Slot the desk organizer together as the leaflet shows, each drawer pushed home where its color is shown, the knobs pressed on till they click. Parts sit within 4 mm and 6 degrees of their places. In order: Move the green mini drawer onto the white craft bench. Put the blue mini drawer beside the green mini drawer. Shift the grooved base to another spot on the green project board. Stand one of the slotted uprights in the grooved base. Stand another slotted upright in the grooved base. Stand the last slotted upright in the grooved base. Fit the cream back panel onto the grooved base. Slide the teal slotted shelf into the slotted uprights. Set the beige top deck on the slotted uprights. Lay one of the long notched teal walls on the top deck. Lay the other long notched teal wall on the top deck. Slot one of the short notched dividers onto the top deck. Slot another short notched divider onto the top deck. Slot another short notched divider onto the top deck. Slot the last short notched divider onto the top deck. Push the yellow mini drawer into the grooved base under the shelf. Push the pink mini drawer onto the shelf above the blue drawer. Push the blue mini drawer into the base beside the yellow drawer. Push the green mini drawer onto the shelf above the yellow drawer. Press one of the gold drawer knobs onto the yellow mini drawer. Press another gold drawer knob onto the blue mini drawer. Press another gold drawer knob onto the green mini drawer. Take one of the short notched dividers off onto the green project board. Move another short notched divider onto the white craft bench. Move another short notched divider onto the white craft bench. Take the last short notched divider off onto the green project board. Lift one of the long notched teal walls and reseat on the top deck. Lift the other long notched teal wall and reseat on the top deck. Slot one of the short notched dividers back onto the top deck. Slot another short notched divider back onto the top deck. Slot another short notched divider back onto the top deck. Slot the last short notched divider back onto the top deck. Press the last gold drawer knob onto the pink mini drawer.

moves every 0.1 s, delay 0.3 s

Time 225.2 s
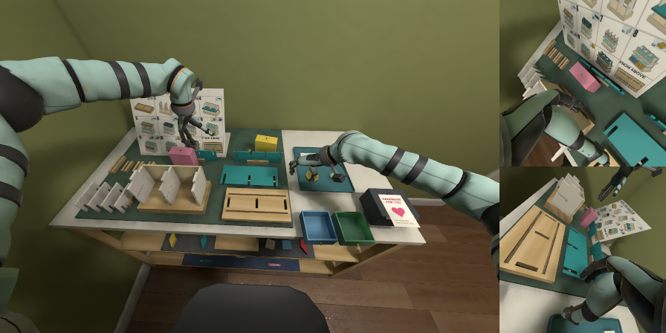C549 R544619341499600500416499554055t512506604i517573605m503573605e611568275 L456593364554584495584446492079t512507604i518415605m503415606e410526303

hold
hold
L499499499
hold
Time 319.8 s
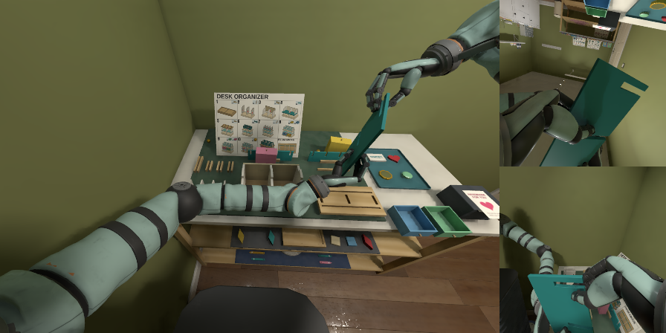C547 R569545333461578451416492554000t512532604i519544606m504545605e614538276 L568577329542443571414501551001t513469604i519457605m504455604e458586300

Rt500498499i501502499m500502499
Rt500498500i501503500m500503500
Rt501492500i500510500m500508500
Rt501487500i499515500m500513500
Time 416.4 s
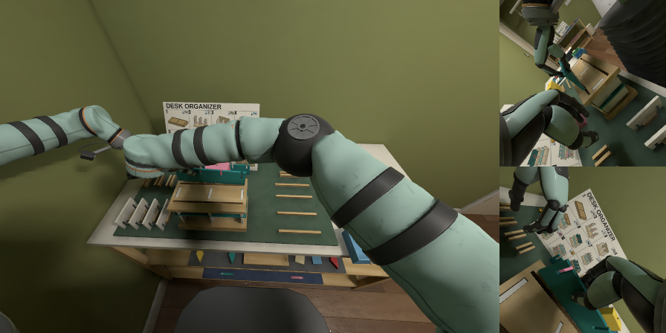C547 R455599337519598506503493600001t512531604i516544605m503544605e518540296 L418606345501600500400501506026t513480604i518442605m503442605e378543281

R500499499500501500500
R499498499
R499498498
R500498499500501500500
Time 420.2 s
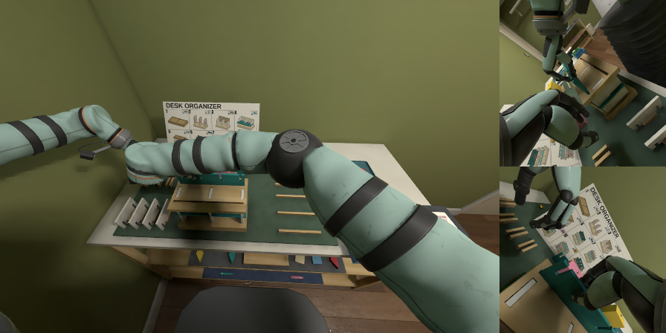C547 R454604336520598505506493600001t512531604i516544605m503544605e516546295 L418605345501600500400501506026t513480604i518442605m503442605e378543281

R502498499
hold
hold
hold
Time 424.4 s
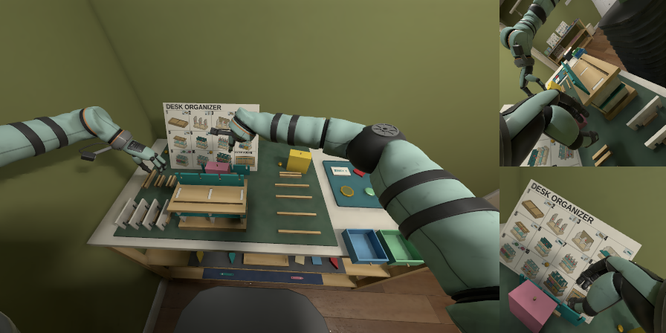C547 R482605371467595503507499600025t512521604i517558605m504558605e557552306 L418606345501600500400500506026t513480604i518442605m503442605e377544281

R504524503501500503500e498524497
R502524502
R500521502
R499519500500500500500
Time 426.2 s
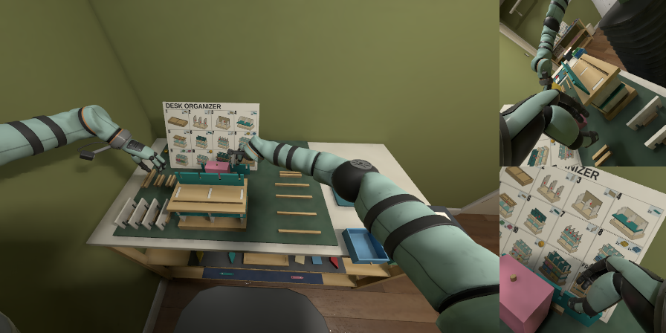C547 R486629377459591503506500600025t512521604i517558605m504558605e555572302 L418605345501600500400501506026t513480604i518442605m503442605e377543280

R500508498
R501507499
R501505499
R501502498
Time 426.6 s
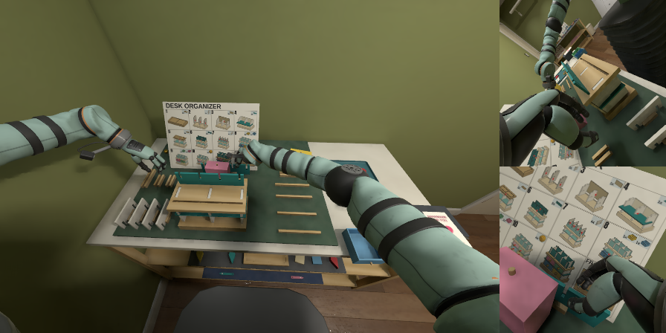C547 R485635378459591503506500600025t512521604i517558605m504558605e551575301 L418606345501600500400501506026t513480604i518442605m503442605e377543280

R501500498
hold
hold
hold
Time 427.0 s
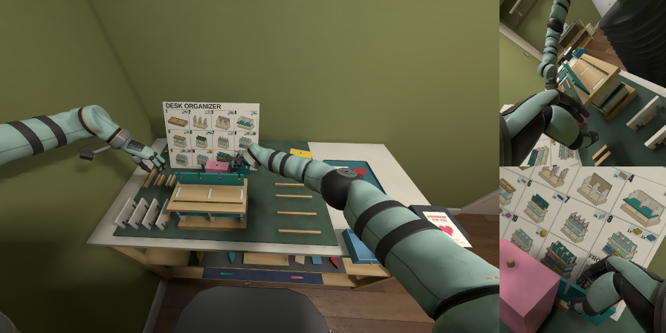C547 R485637378459591503506500600025t512521604i517558605m504558605e550576301 L418605345501600500400501506026t513480604i518442605m503442605e377543280

Rt500504500i500495500m500496500
hold
Rt500504500i500495500m500496500
Rt500504500i500495500m500496500
Ri500495500m500496500
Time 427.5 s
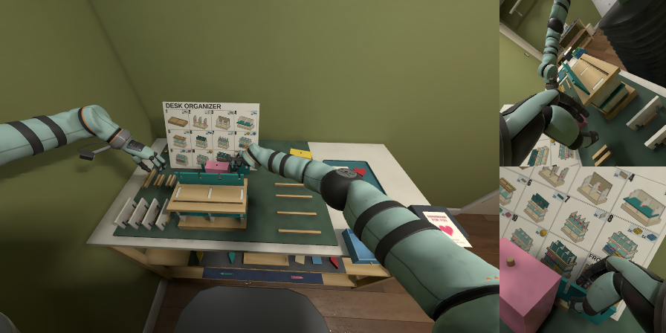C547 R485638378459591503506500600021t513523604i517556605m504556605e549576301 L418605345501600500400501506026t513480604i518442605m503442605e377543280

Rt500504500i500495500m500496500
Rt500504500i500494500m500496500
Rt500504500i500494500m500496500
Rt500504500i500494499m500496500
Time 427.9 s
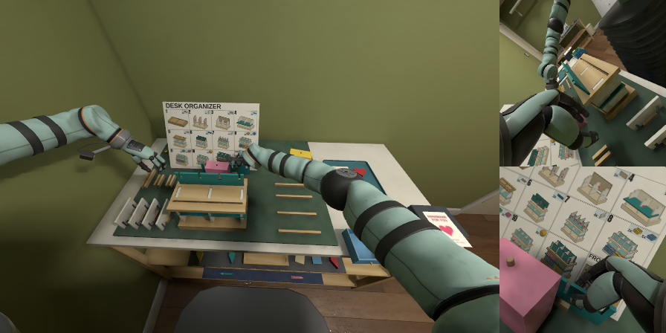C547 R485638378459591503506500600012t513526604i517550605m504552605e549576301 L418605345501600500400501506026t513480604i518442605m503442605e377543280

Rt500499500i500499499m500495500
Rm500495500
Rt500504499i500497499m499500500
Rt501513497i499492498m500500499
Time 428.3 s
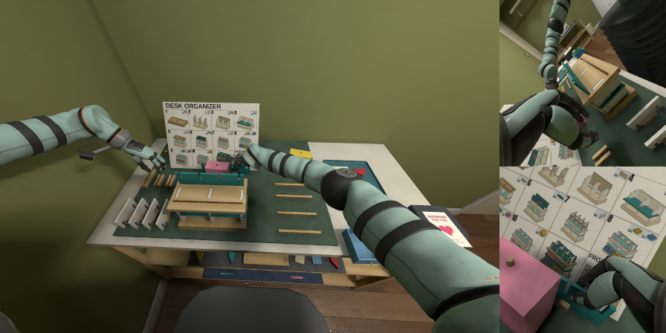C547 R485638378459591503506500600004t513529605i518545606m504546605e549576301 L418605345501600500400501506026t513480604i518442605m503442605e377543280

Rt502519494i499489496m500498498
Rt502519493i499487495m500495497
Ri499486494m500494497
R501496498
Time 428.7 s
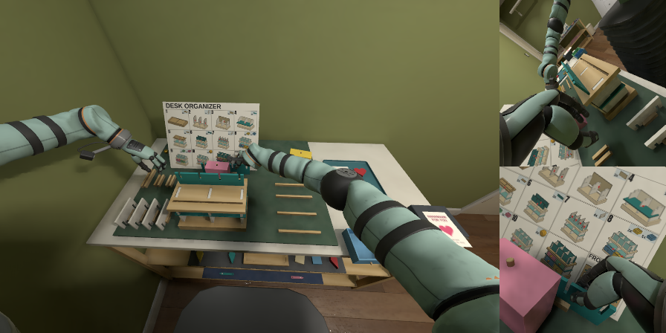C547 R485638378459591503506500600002t513530605i517544606m503546605e549576301 L418605345501600500400501506026t513480604i518442605m503442605e377543280

R501493498
R502490498500500501500i500486494
R502487499
R501484499500500501500
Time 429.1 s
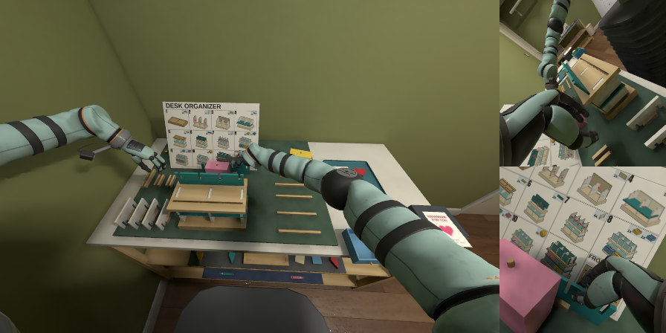C547 R485637378459591503506500600001t512531605i516544606m503545605e550576301 L418606345501600500400501506026t513480604i518442605m503442605e377543280

R501480499500500502500
R501476498500499503500
R501472498500499503500
R501469497500500504500
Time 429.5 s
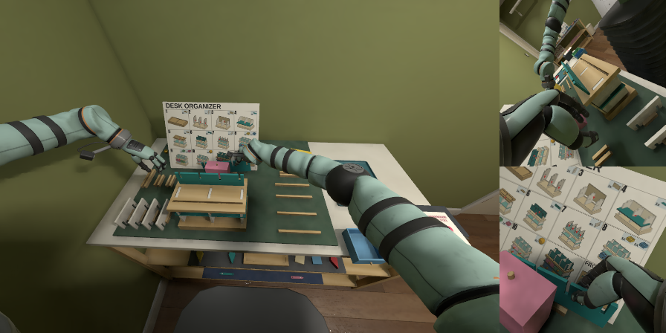C547 R485632378458591503507500600001t512531605i515544606m503545605e552574302 L418605345501600500400501506026t513480604i518442605m503442605e377543280

R502466497500500504500
R502464497500500504500
R502463495500500504500e511488502
R501462493500500504500
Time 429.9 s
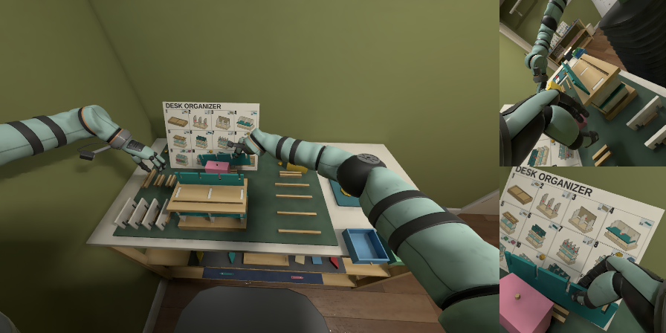C547 R485620378453588503506500600001t512531605i515544606m503544605e557568303 L418606345501600500400501506026t513480604i518442605m503442605e377543280

R500461491500500503500
R500461489500500503500t501518493i501485493m501496498
R500460486500500503500
R499462482500499503500
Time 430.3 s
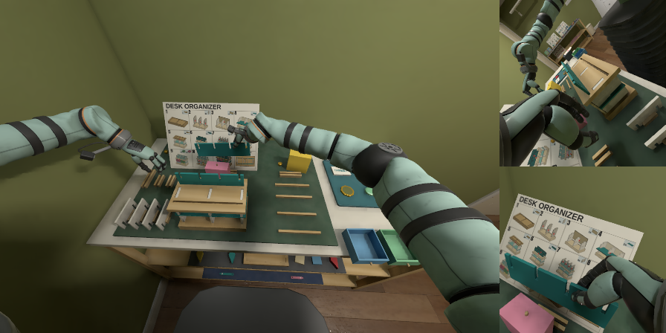C547 R485604376449586504506500600001t512531605i515544606m503544604e563562304 L418606345501600500400501506026t513480604i518442605m503442605e377543280

R499465480500499502500i499487494
R499470479500500502500
R499478482
R500485487
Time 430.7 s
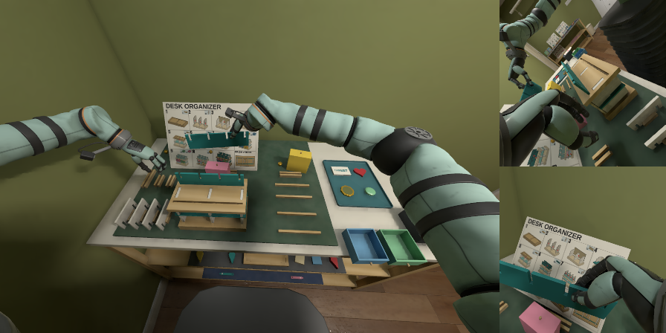C547 R484588370445584504506499600001t511531605i518543605m504546605e569553305 L418606345501600500400501506026t513480604i518442605m503442605e377543280

R500491492
hold
R501498498
hold
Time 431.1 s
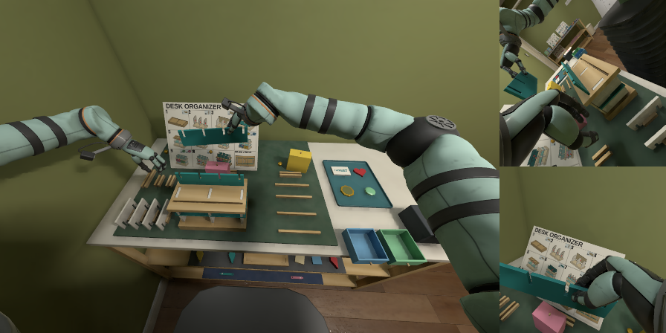C547 R483579364444583504507499600001t511531605i518543605m504546605e572547304 L418606345501600500400501506026t513480604i518442605m503442605e377543281

Rt503518493
R501498496
R500498492500501501500
R500498486499502501500
R500497479499502501500
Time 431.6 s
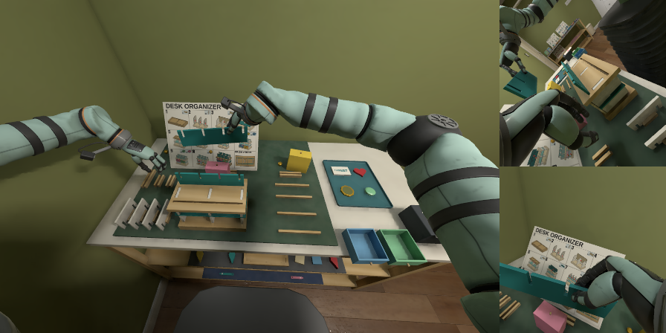C547 R483579363444583504506500600001t511531605i518543605m504546605e573546304 L418606345501600500400501506026t513480604i518442605m503442605e377543281

R499496473499503501500
R500495467498504500500t504518493e504497499
R499496464498504500500
R498497463498504501500
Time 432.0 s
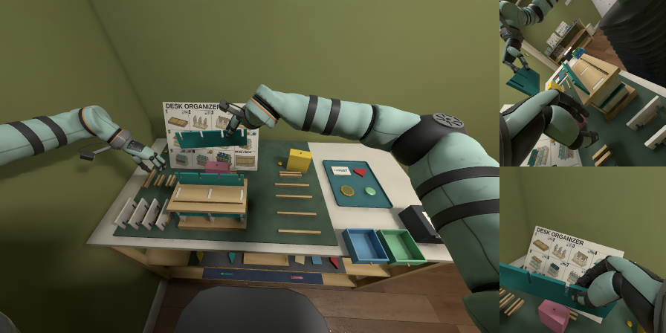C547 R482579358443582505509500600001t511531605i518543605m504546605e574546304 L418606345501600500400501506026t513480604i518442605m503442605e377543280

R498498463498504501500
R498499463499503500500
R498500464499503500500
R498502466498502500500
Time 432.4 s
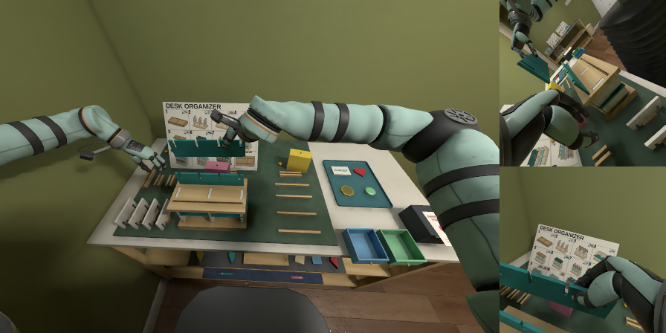C547 R481578343443582507515503599001t512531605i518543605m504546605e576543303 L418606345501600500400501506026t513480604i518442605m503442605e377543281

R498507469498501500500
R498513473499501500500e491494501
R499518478e491494501
R501522484e493498501
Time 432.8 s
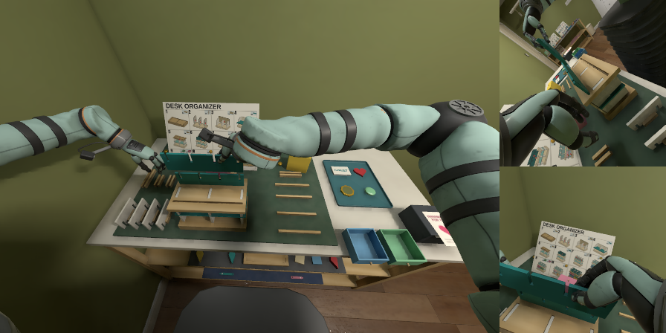C547 R479578328443582508520504598001t512531605i518543605m504546605e574540303 L418606345501600500400501506026t513480604i518442605m503442605e377543281

R502523490e494502501
R502520494e493498501
R501517496t505518493i498486494e490491500
R501514498e489487499
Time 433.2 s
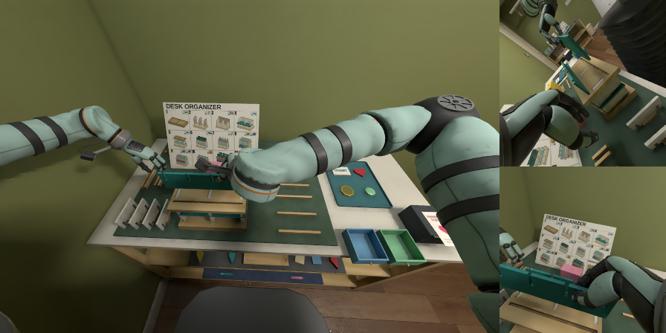C547 R479587319443582508521505598001t512531605i518543605m504546605e571538304 L418606345501600500400501506026t513480604i518442605m503442605e377543281

R501509499500501500500e491487499
R501506499e494493500
R501503499e497497500
Re499499500
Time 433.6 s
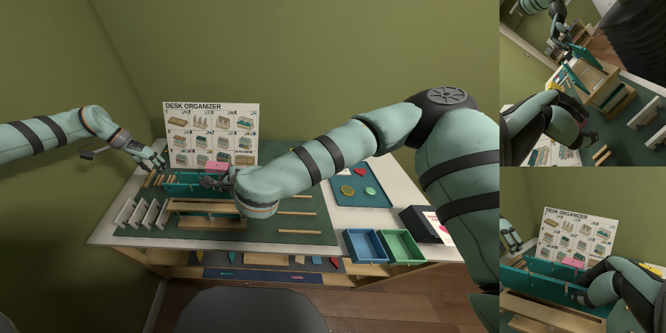C547 R479595317443582508521505598001t513531605i519543606m504546605e567535304 L418606345501600500400501506026t513480604i518442605m503442605e377543281

hold
hold
hold
R501498499
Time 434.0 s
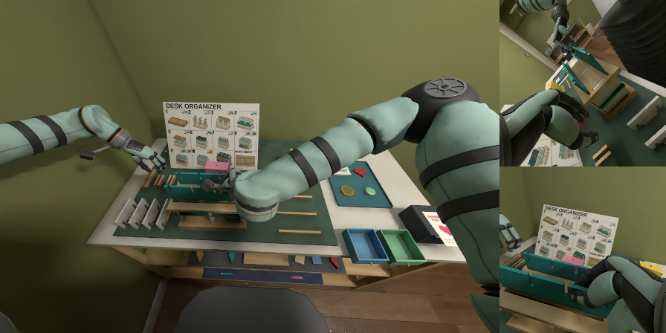C547 R479597318443582508521505598001t513531605i520543606m504546605e565532304 L418606345501600500400501506026t513480604i518442605m503442605e377543281

hold
R501497499500499499500
R500497499
R499497500501499498500
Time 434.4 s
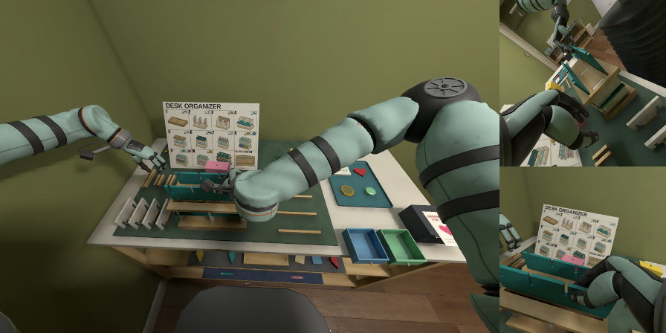C547 R479597317443582508521505598001t513531605i520543606m504546605e565532304 L418605345501600500400501506026t513480604i518442605m503442605e377543281

R499497500501499498500
R500499499t505518493i497485493m500495498
R500501499
R501502499500500500500
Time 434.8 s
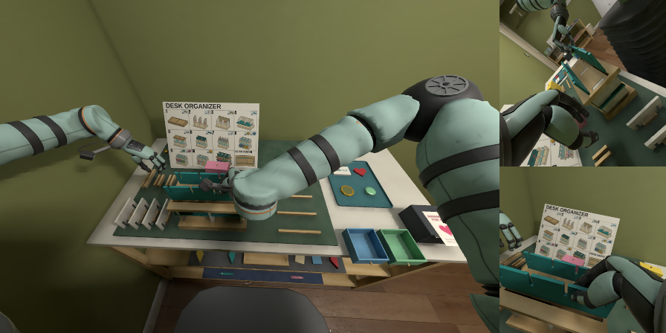C547 R478597318445583508520504598001t513531605i520543606m504546605e564531304 L418605345501600500400500506026t513480604i518442605m503442605e377543281

R501502499
R501502499i500485493m500498499
R501501499
R501500499
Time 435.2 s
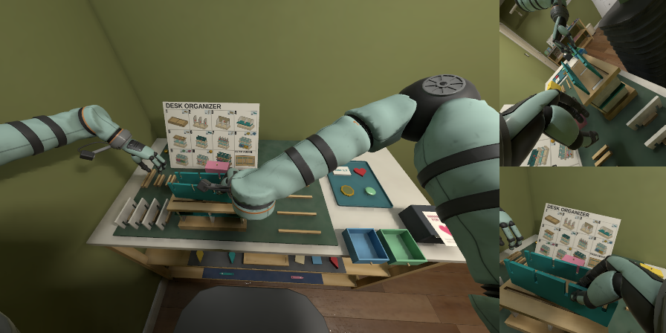C547 R478597318445583508520504598001t513531605i516543606m504544605e564531304 L418605345501600500400501506026t513480604i518442605m503442605e377543281

Rt503519493i498485493m500497499
hold
hold
R501498498501499500500
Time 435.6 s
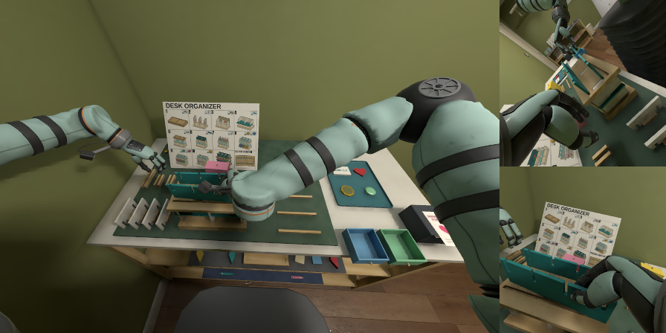C547 R478599318445583508520504598001t514530605i519543606m504545605e563532304 L418605345501600500400501506026t513480604i518442605m503442605e377543281

R501499498501497500500
R502499499501497500500e501498499
R502499500501497500500e501494499
R502499499501497500500e498493498
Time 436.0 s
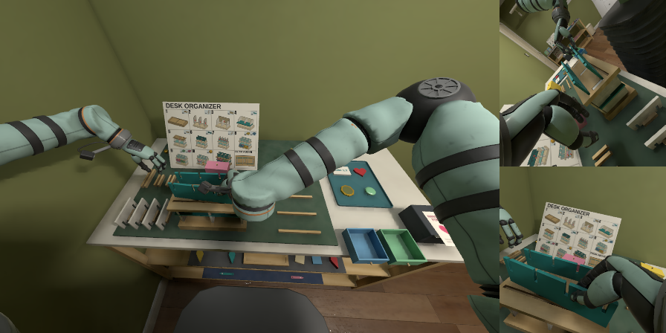C547 R478599318445583508520504598001t513530605i515543606m504545605e563532304 L418605345501600500400501506026t513480604i518442605m503442605e377543281

R501500499501498500500t503519493m500498499e497494498
R501498499501498500500e496490498
R502500498501498500500e497493498
R502499499501498500500e497492498
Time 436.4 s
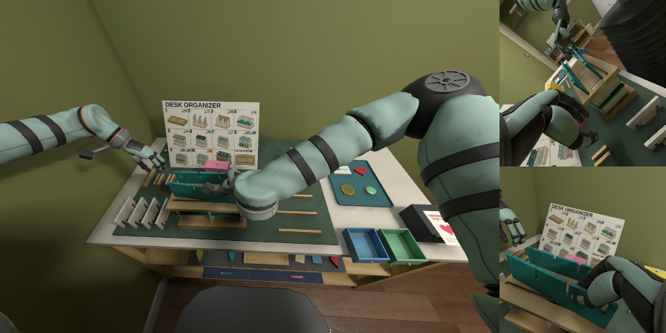C547 R478599318445583506515502599001t513530605i515543606m504544605e564530303 L418605344501600500400500506026t513480604i518442605m503442605e377543281

Re495488497
R502500498500499500500e493489497
R502501498500499500500e493490497
R501500499500499500500e491488496
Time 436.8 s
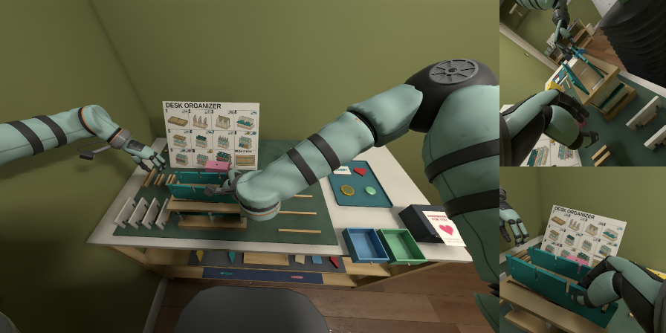C547 R478599318445583506512501599001t513530605i515543606m504544605e562526303 L418605345501600500400501506026t513480604i518442605m503442605e377543281

R500500499500499500500t502518493i501484493e489487495
Re493491497
hold
R502498499
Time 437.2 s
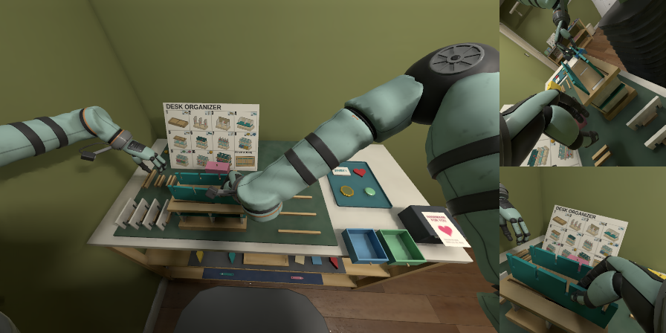C547 R478600318445583505510501599001t513530605i515543606m504544605e559521301 L418606345501600500400501506026t513480604i518442605m503442605e377543281

hold
hold
hold
R500498499499500499500
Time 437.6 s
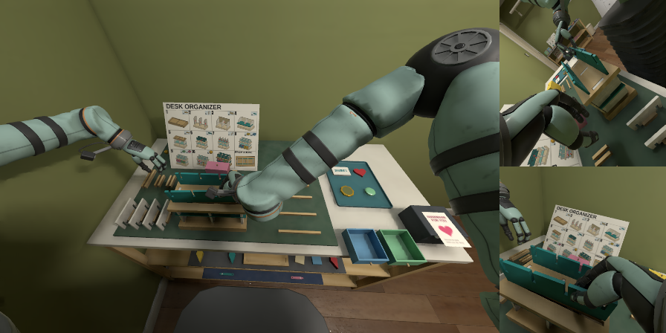C547 R478601318445583505510501600001t512530605i518543606m504545605e557519300 L418606345501600500400501506026t513480604i518442605m503442605e378543281

R499498498499500498500
R499497498498501498500
R500496499498501498500
R500496499498501498500
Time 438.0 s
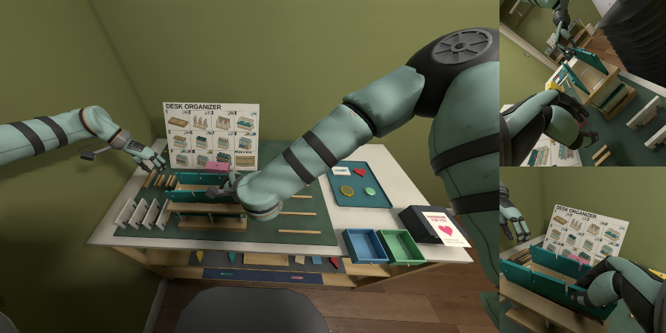C547 R478601318445584504510501600001t512530605i518543606m504545605e557518300 L418606345501600500400501506026t513480604i518442605m503442605e377543281

R500497499
R500497499499501499500
R501497499499501499500
R501498499
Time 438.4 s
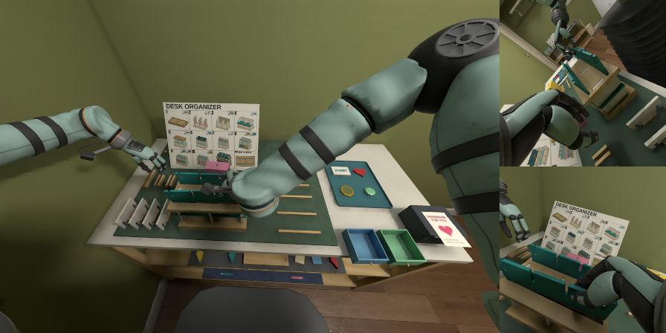C547 R478600318448585503511504599001t512530605i518543606m503545605e555516300 L418606345501600500400501506026t513480604i518442605m503442605e377543281

hold
hold
hold
R501498499499501499500
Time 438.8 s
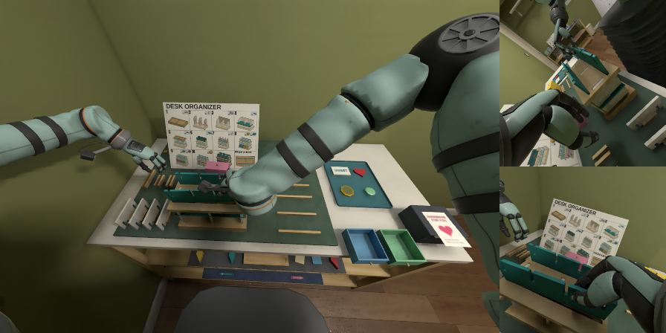C547 R478599318449586502513505599001t512530605i518543606m503545605e555516299 L418606345501600500400501506026t513480604i518442605m503442605e377543281

R502498499
R502499499499501500500
R502499499
R502498499500501500500
R502498498500501499500
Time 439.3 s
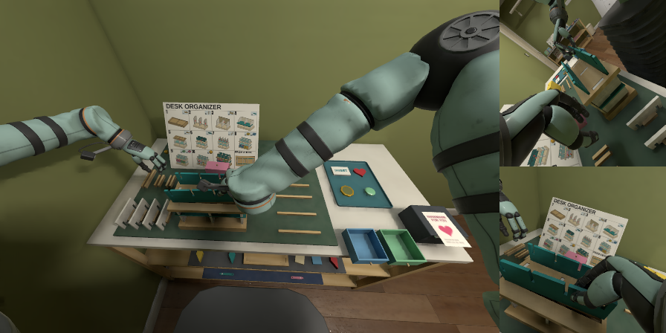C547 R478599318450587502514506599001t512530605i518543606m503545605e554515299 L418606345501600500400501506026t513480604i518442605m503442605e378543281

hold
R501499499
R501500499
hold
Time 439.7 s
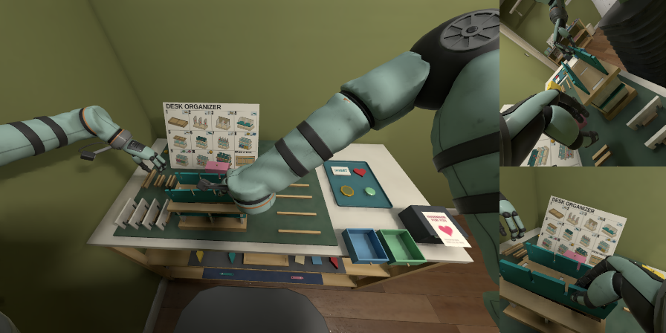C547 R478599318451587502515507599001t512530605i518543606m503546605e554515299 L418606345501600500400501506026t513480604i518442605m503442605e377543281

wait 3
R500499499
R499500499
R499500498
R500501498
